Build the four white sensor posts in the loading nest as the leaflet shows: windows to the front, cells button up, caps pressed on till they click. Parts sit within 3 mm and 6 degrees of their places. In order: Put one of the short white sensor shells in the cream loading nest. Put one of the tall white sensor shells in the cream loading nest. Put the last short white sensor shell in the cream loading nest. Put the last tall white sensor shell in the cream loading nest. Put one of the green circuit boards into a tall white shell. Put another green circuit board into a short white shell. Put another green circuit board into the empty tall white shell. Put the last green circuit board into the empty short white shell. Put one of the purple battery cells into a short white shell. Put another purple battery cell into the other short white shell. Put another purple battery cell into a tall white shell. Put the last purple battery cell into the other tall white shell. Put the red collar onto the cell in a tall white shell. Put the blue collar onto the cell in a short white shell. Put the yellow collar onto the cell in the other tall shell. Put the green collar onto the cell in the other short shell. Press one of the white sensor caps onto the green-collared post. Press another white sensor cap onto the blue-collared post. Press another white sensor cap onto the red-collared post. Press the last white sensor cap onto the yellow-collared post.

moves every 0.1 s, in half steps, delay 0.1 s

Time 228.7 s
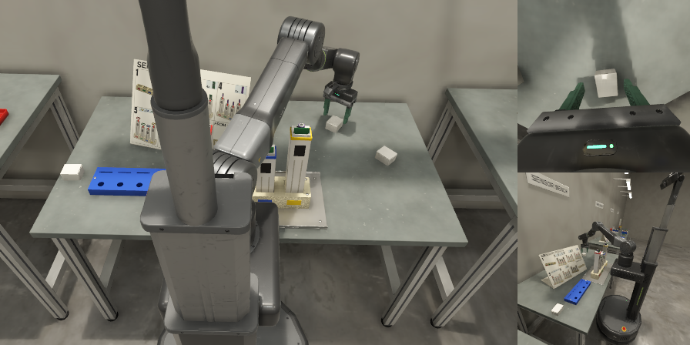C546 R576721535499600499420500560073e528614472

R503506508501498499500
hold
R500498500
hold
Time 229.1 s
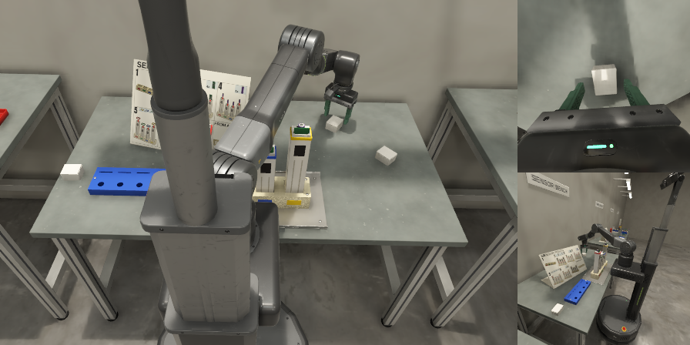C546 R577723537500600499419500559073e528618473

hold
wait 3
R497496497
hold
hold
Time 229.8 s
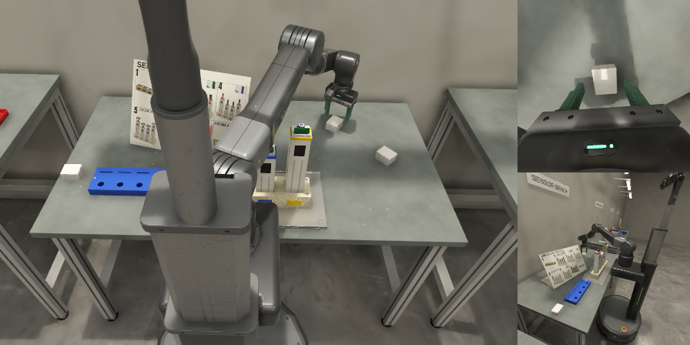C546 R577723537500600500419500559073e528618473

hold
R496514499
R496530499
R496538499
R494534497501498499463
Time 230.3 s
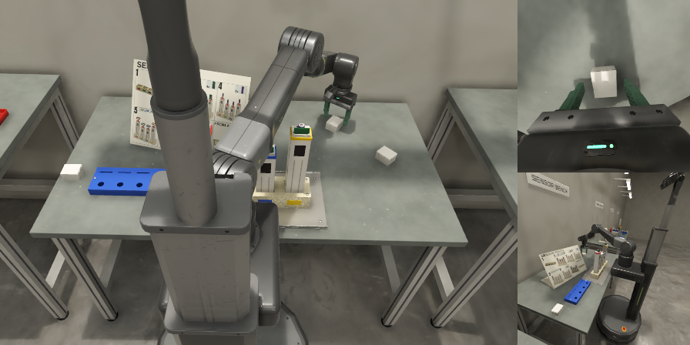C546 R577726537500600500419500559073e528620474

R494522497
R497512497500500500500
hold
hold
